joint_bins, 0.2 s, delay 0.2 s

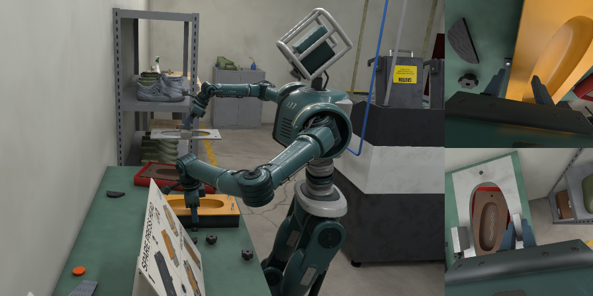R joints 84 77 -82 102 -100 64 20, 522 -405 220, 49 6 -87, 13 -99 0, 14. L joints 63 44 -78 97 -95 79 -124, 435 154 60, -13 -25 -96, 12 -97 23, 54. Torso joints 479. Base. Camera 379 1345 697, -2 -95 -31, -100 0 6

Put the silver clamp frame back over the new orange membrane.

127 126 128 136 122 129 139 0 131 130 130 130 131 132 128 126 128 128 128 128
